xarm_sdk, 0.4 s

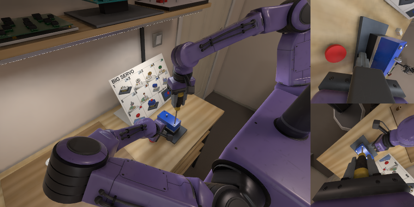R 381 10 1106, 0 0 -100, 37 93 0, 30. L 418 46 889, 7 -63 -77, 8 -77 64, 0. Base. Camera 108 388 1523, 54 -49 -68, -67 -75 1
right.set_servo_cartesian([380.5, 9.7, 1106.1, 180.0, -0.1, 158.0])
right.set_gripper_position(271)
left.set_servo_cartesian([418.0, 45.8, 889.1, 140.4, -0.1, 6.3])
left.set_gripper_position(0)
base.move(0.0, 0.0, 0.0)

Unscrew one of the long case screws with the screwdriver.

right.set_servo_cartesian([381.4, 9.7, 1106.1, 180.0, -0.1, 116.9])
right.set_gripper_position(185)
left.set_servo_cartesian([418.2, 45.7, 885.0, 140.7, 0.0, 6.2])
left.set_gripper_position(3)
base.move(-0.1, 0.0, 0.0)
